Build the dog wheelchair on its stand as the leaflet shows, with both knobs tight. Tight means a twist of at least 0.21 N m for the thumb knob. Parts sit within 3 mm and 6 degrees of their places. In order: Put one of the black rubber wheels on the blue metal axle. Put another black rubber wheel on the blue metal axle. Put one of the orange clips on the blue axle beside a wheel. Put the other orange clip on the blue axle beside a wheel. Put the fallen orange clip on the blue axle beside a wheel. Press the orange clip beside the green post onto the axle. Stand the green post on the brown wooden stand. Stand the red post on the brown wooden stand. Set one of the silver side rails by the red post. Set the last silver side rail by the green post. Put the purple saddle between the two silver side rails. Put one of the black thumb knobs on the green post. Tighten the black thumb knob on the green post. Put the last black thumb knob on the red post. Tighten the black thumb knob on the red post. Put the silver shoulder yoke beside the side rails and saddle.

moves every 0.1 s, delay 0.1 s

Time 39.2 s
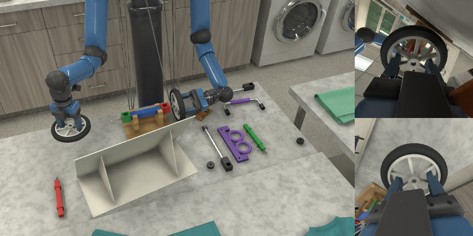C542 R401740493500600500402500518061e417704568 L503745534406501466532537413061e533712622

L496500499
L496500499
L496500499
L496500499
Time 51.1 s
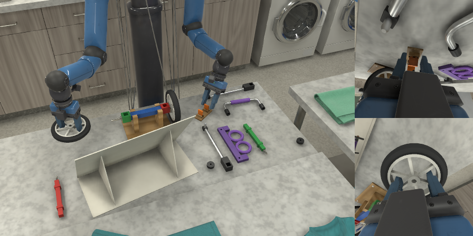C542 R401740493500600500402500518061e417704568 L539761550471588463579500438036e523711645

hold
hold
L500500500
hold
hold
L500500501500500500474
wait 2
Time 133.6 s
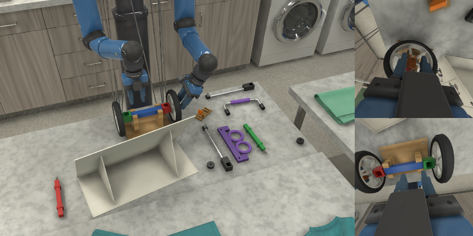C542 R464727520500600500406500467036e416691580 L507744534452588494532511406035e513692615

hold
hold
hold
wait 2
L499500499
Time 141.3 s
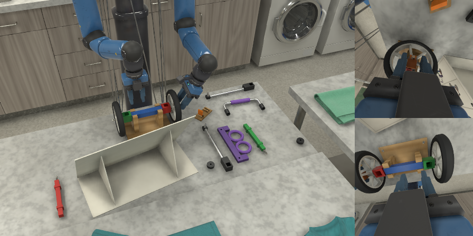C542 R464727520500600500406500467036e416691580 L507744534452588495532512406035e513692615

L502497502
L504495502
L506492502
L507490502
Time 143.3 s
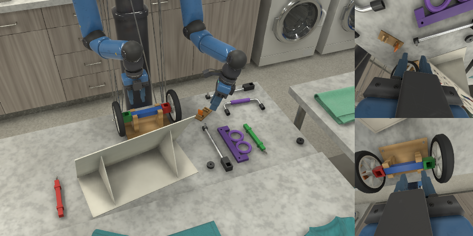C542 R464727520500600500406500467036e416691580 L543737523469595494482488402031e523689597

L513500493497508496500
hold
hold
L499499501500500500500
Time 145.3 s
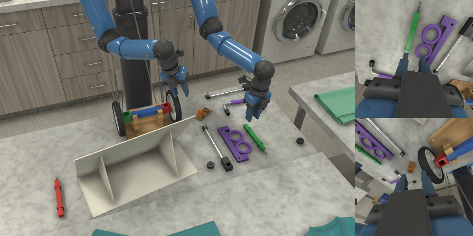C542 R511720523529595512406525525036e435685567 L581740508497600500410497456028e540676576

R525506516512512500500 L510500498500506498500
R523507518512512501500 L504500499500503499500
R521507519512511502500 L501500500
R518509520512510503500
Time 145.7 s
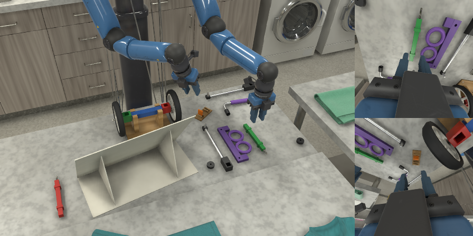C542 R522723530531592524413517546036e441682565 L585740507500600501407500464028e542674573

R517511520511509504500
R514515517509508504500
R511518513507506503500
R507522509505504502500
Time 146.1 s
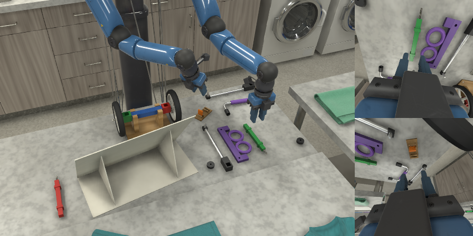C542 R529729538529589534419504559036e446679564 L585740507500600501407500464028e542674573

R503524504503502501500
R501525501501501500500
R500526500
R499525499
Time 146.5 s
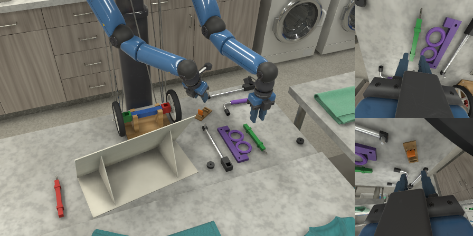C542 R531740540529588537421500561036e448678563 L585740507500600501407500464028e542674573

R498521498
R498516498
R498512498
R499509499
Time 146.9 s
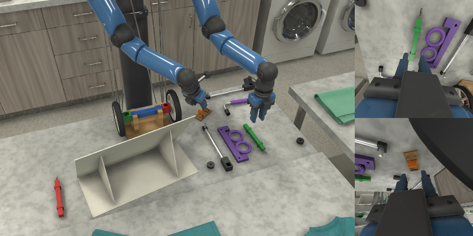C542 R530749539529588537421500561036e449677562 L585740507500600501407500464028e542674573

R500506499
hold
hold
R499500501
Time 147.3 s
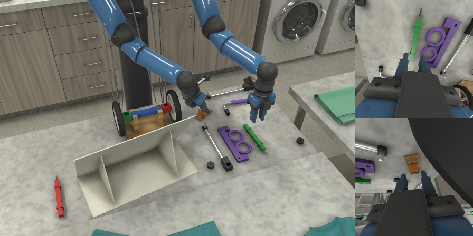C542 R530751539529588537421500561036e450676561 L585740507500600501407500464028e542674573

R499500501
hold
R500502500
R500506499
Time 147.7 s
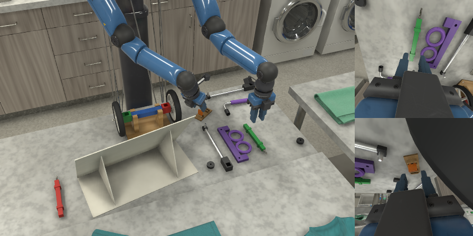C542 R530751539529588537421500561036e450676561 L585740507500600501407500464028e542674573

R499510498
R499513498
R500514499
R499512499
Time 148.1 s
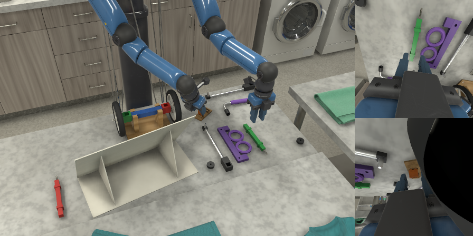C542 R530756538529588537421500561036e452675560 L585740507500600501407500464028e542674573

R499510500
R499508500
R499506501
R499503501
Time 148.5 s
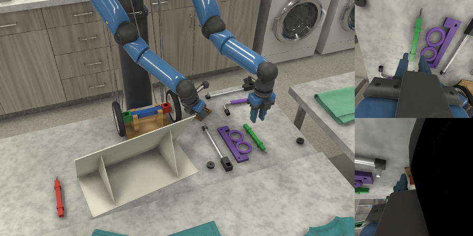C542 R529761538529588537421500561036e454672558 L585740507500600501407500464028e542674573

R500501500
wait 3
R500500500500500500494
hold
R500499500500500500494
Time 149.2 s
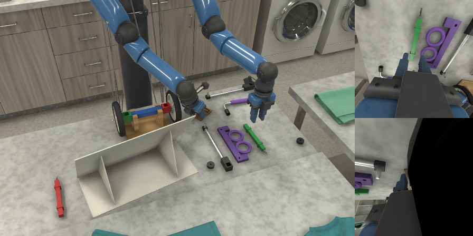C542 R529762538529588537421500561036e455672557 L585740507500600501407500464028e542674573

hold
R500500501500500500494
R500500501500500500494
hold
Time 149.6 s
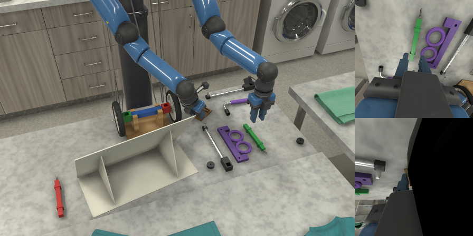C542 R529762538529588537421500561030e455672557 L585740507500600501407500464028e542674573

R500500500500500500494
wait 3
R500500500500500500494
hold
hold
R500499500
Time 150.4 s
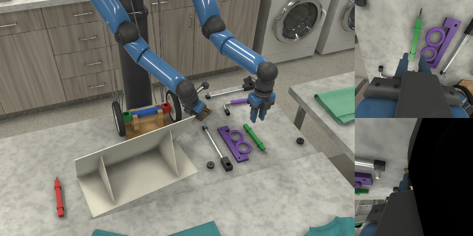C542 R529762538529588537421500561023e455672557 L585740507500600501407500464028e542674573

R500497500
R500494500
R500492500
R499488501
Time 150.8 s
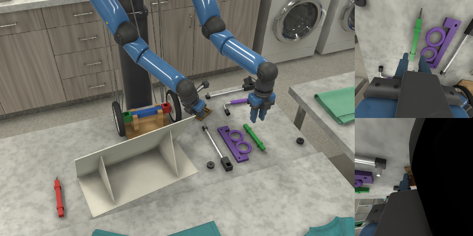C542 R529760538529588537421500561023e454673558 L585740507500600501407500464028e542674573

R500484501
R501478502
R502474503
R502469503
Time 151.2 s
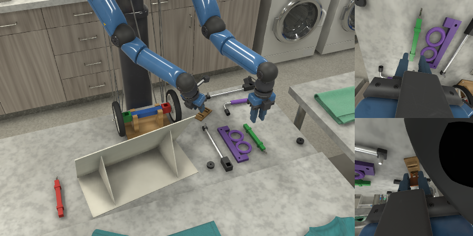C542 R530751538529588536421501562023e450676561 L585740507500600501407500464028e542674573

R501466503
R500467501
R497469497501501500500
R493471491500502499500
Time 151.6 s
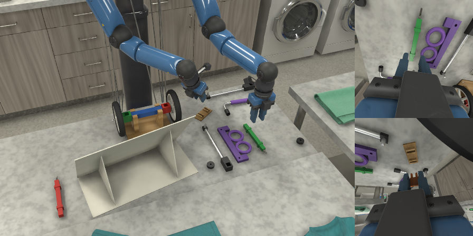C542 R530737539529588536421501562023e447679563 L585740507500600501407500464028e542674573

R490474485500503499500
R484479479500504499500
R479482475499505499500
R476485473499506498500
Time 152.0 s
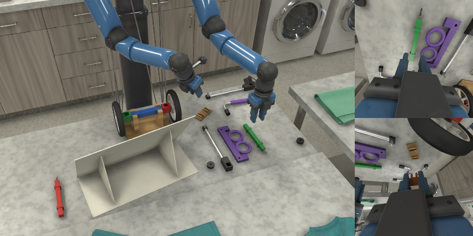C542 R524726531533588534425502566023e444680562 L585740507500600501407500464028e542674573

R473486471499506498500
R471487472499506498500
R471488473498506499500
R468490474498506499500
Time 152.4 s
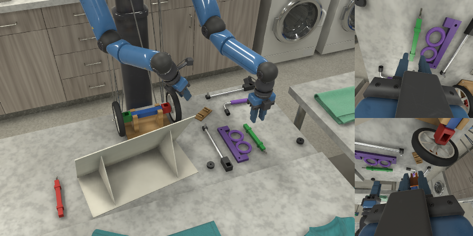C542 R512720519539587529432506573023e437682560 L585740507500600501407500464028e542674573

R465491475499506499500
R464492477499506499500
R463493479499506499500
R463494481498506499500
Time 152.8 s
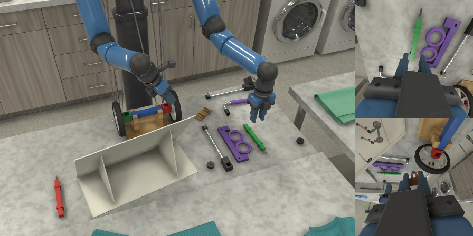C542 R496716508543587523439509579023e429684559 L585740507500600501407500464028e542674573

R463495482498506500500
R461497485499506500500
R460498487499506500500
R460501490499506500500
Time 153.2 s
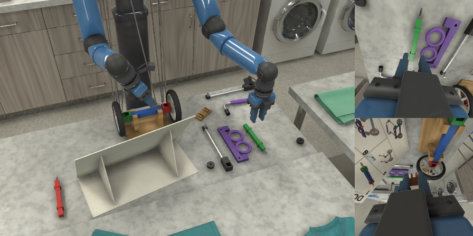C542 R479714500546587517447511584023e422686560 L585740507500600501407500464028e542674573

R459503492500507500500
R459505495500506500500
R459506498499506500500
R458508501499506501500
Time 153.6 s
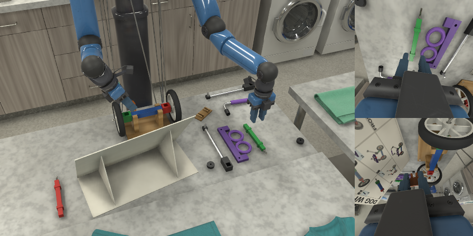C542 R460716497548587512456512589023e415688564 L585740507500600501407500464028e542674573

R459508503500506501500
R463510506501505501500
R468513508501504501500
R475516510502504501500
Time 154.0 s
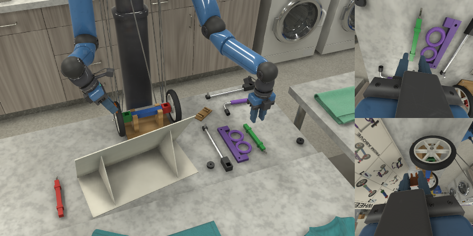C542 R443720499548587508463512592023e410690571 L585740507500600501407500464028e542674573

R482517513503503502500
R490519515503502502500
R496521516503501502500
R499520514504500502500
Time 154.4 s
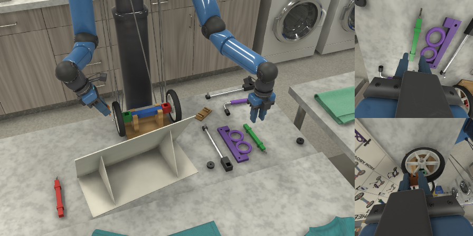C542 R436728505547588510467507594023e408691577 L585740507500600501407500464028e542674573

R501517512504500501500
R502515509503500501500
R503513507502500501500
R503510504
